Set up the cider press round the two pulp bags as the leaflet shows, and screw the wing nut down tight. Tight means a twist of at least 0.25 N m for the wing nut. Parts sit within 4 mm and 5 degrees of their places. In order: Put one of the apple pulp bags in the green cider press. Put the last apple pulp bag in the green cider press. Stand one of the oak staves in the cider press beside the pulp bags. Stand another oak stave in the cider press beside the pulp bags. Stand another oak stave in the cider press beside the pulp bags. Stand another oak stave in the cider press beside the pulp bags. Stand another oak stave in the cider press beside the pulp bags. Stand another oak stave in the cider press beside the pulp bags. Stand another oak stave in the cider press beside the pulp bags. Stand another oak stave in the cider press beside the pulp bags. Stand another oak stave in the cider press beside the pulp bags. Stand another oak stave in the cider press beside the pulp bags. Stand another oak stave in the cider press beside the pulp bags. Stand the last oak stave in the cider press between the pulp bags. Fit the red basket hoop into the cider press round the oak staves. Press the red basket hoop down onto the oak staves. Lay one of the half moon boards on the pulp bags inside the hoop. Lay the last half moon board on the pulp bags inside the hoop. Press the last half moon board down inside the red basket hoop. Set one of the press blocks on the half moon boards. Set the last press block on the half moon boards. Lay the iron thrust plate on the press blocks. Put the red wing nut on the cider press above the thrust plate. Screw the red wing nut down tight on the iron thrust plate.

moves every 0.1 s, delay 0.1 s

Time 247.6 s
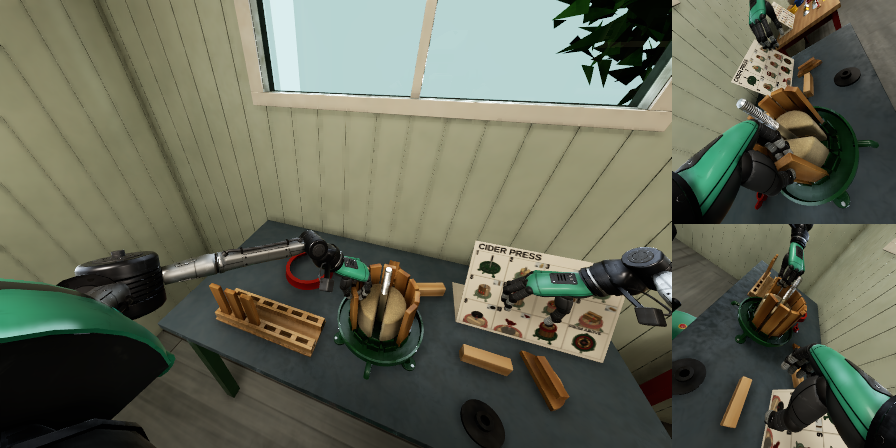C536 R617624328500600500415500552066t515506624i521587626m504587626r487587622l473589609e605570244 L515636351501600502401502486014t514469625i524440625m506440626r490457556l478459551e418571308

Lt500511499i500488500m500488499r500502504l500501503
Lt501508500m500489500l501502507
Lm500494500r500501506
hold
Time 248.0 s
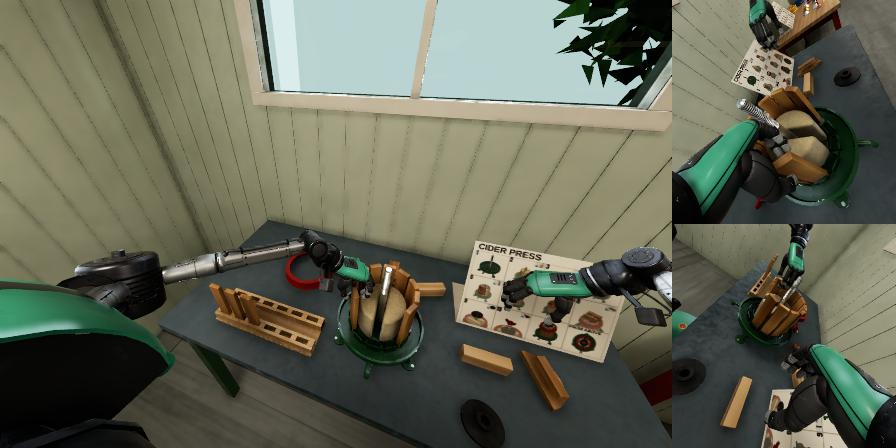C536 R617624328500600500415500552066t515506624i521587626m504587626r487587622l473589609e605570244 L515636351501600502401502486035t515478624i524429625m506428625r490459560l478461556e418571308

Lr500500504l500500502
L500498499l500500502
L500492499r500500502
L500484500
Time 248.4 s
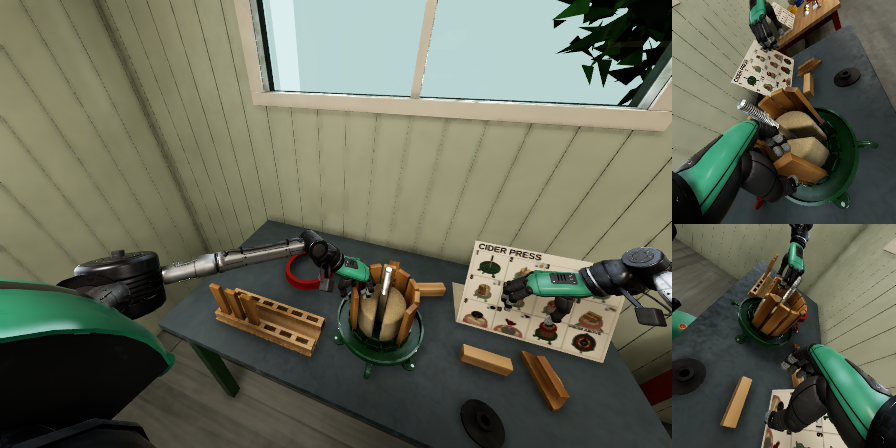C536 R617625328500600500415500552066t515506624i521587626m504587626r487587622l473589609e605570244 L515635351501600502401502486036t515479624i524428625m506428625r490459564l478461559e418571308

L499478500
L498478500500499500500r500500501
L499486500
hold
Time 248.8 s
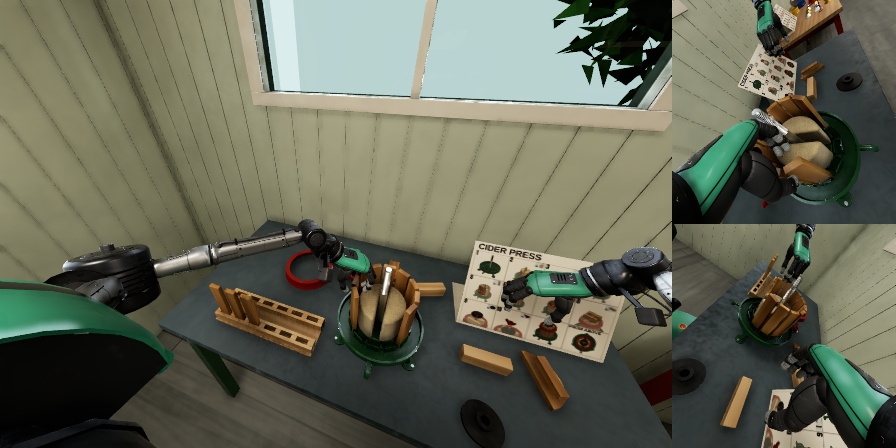C536 R617624328500600500415500552066t515506624i521587626m504587626r487587622l473589609e605570244 L514627351502600502401502485036t515479624i524428625m506428625r490459566l479461560e416569309

hold
hold
hold
L489495501500496500500
L477492502500492500500
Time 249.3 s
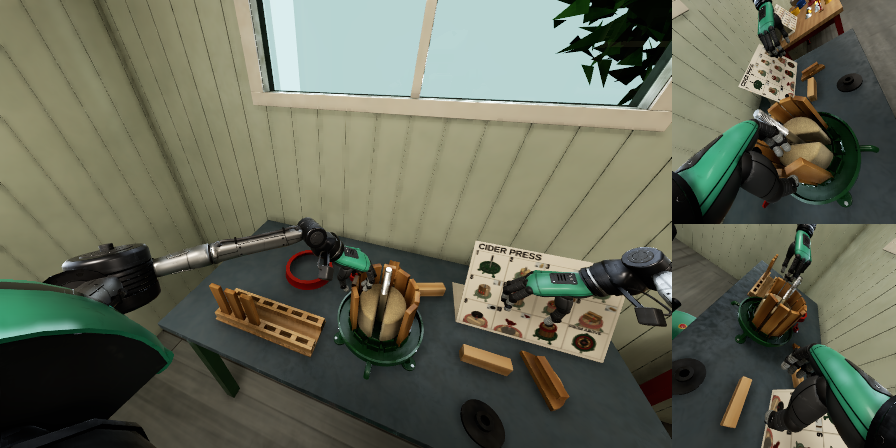C536 R617625328500600500415500552066t515506624i521587626m504587626r487587622l473589609e605570244 L513625351501600502402502483036t515479624i524428625m506428625r490459566l479461560e414568308

L466495503500489500500
L460500503499486500500
L458502504499485500500
L458501504499485500500
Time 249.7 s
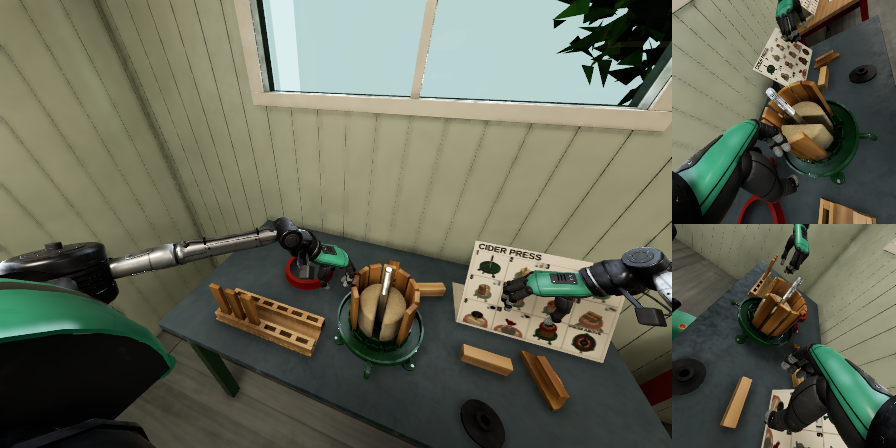C536 R617624328500600500415500552066t515506624i521587626m504587626r487587622l473589609e605570244 L499625352501600502406502466036t515479624i524428625m506428625r490459566l479461560e405563304

L457501505500485500500
L456501505500485500500
L456501505499485500500
L457502505499485500500
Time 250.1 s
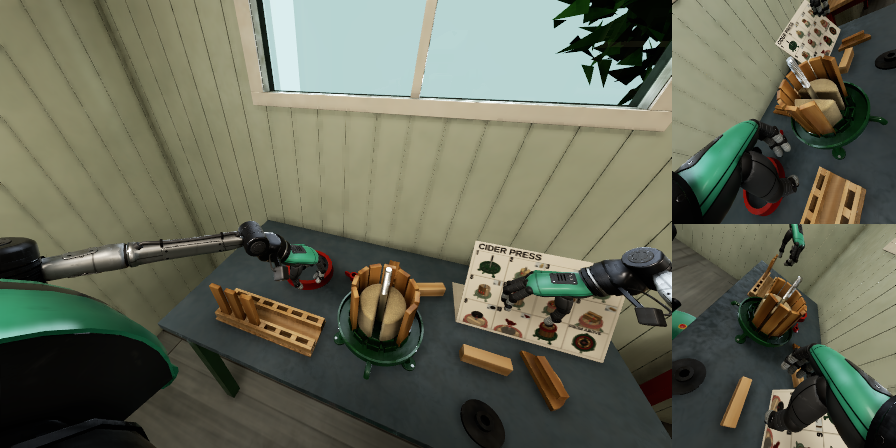C536 R617625328500600500415500552066t515506624i521587626m504587626r487587622l473589609e605570244 L480625355501600502416502446036t515479624i524428625m506428625r490459566l479461560e394554296

L458502504499485501500
L458501504499485501500
L457502505500485500500
L457504505500485500500
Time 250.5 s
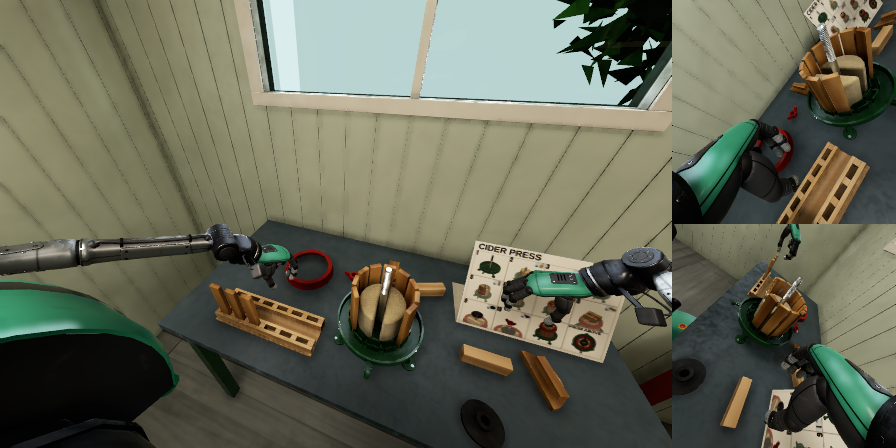C536 R617624328500600500415500552066t515506624i521587626m504587626r487587622l473589609e605570244 L461626357501600501431501428036t515479624i524428625m506428625r490459566l479461560e387544289

L458507505499485500500
L459511504499485501500
L461514503500485501500
L465518502500485500500
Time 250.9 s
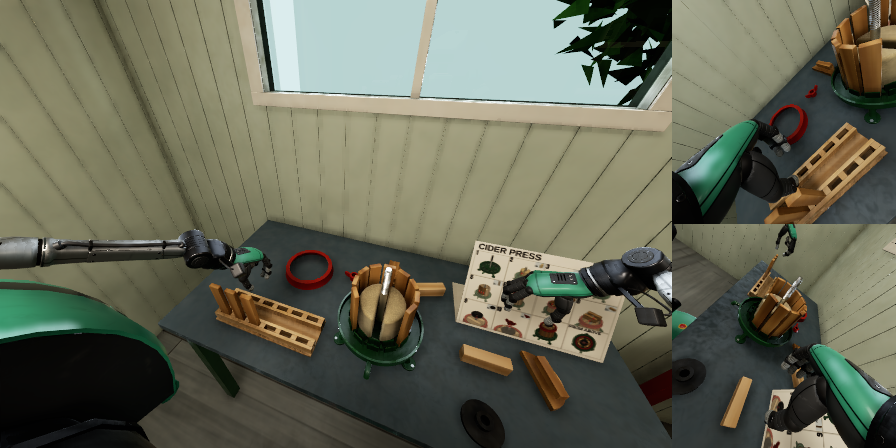C536 R617624328500600500415500552066t515506624i521587626m504587626r487587622l473589609e605570244 L443629359500600500449500414036t515479624i524428625m506428625r490459566l479461560e384536284

L472520502500488500500
L480522502500492500500
L490523501500496501500
L497524500500498501500
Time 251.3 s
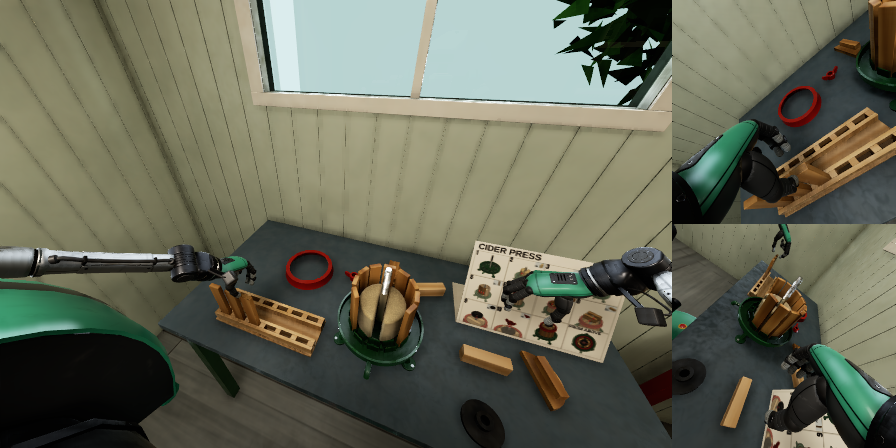C536 R617624328500600500415500552066t515506624i521587626m504587626r487587622l473589609e605570244 L432639360500600500463500407036t515479624i524428625m506428625r490459566l479461560e384536284

L500523500
L501523499500500500500
L500517499
L500510500
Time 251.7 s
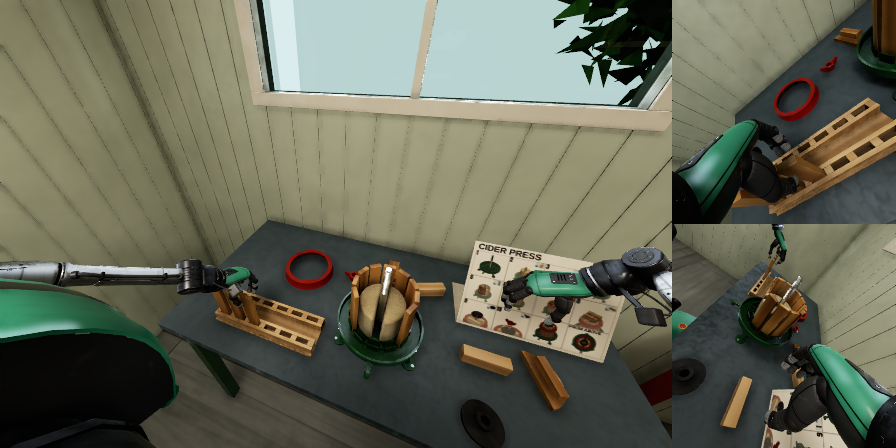C536 R617624328500600500415500552066t515506624i521587626m504587626r487587622l473589609e605570244 L432649360500600500464500407036t515479624i524428625m506428625r490459566l479461560e386543286

L500504500
L500501500
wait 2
Lt500497500i500501500m500503500
Lt500495500i500504500m500505500
